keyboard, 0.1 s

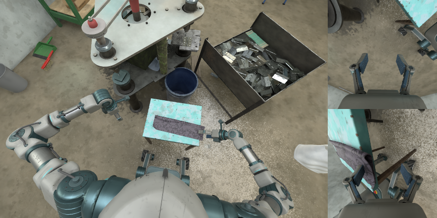R 278 962 177, -66 73 17, 71 68 -18, 91. L -278 776 268, 0 100 0, 48 0 -88, 74. Base. Head 10 69. Camera 1424, 0 93 36, 100 0 0

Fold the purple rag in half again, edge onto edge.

R> a1 r6 i1 j2 x4
